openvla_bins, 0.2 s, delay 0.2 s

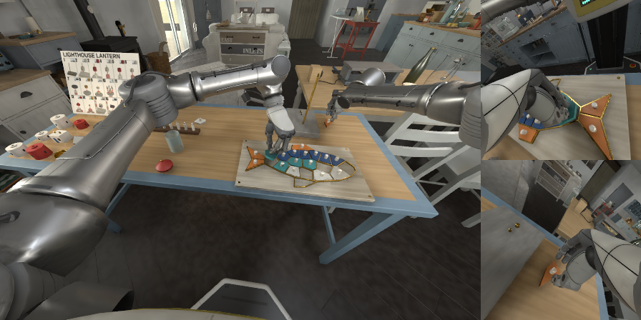R 442 -216 780, 1 65 76, 17 -75 64, 34, tips 14 26 134, 26 76 135, 6 76 135, -11 44 71. L 117 -36 572, -8 71 70, -54 -62 58, 3, tips 16 -36 134, 25 -53 135, 7 -57 135, -12 -47 60. Base. Head 7 45. Camera 441, 0 -70 -72

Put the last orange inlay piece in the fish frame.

128 128 128 128 128 128 85 128 128 128 128 128 128 128 128 128 128 128 128 128 130 130 128 128 128 0 128 128 128 128 128 128 128 128 128 128 128 128 128 128 128 128 128
